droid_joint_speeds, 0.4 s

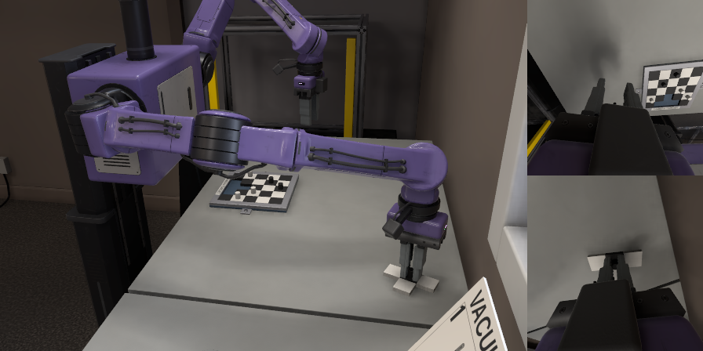R joints 96 22 63 46 85 92 101, 667 -242 871, 0 0 -100, 95 -31 0, 12. L joints 167 36 16 126 -26 -70 41, 399 244 995, 0 0 -100, -27 -96 0, 36. Torso joints 714. Base. Camera 601 -1015 1423, -24 87 -43, 97 24 -4

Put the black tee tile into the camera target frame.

[0.32, 0.23, -0.01, 0.62, -0.06, 0.09, 0.01, 1.00, 0.01, 0.00, 0.00, 0.00, 0.00, 0.00, 0.00, 0.61, 0.000, 0.000, 0.000, 0.000]
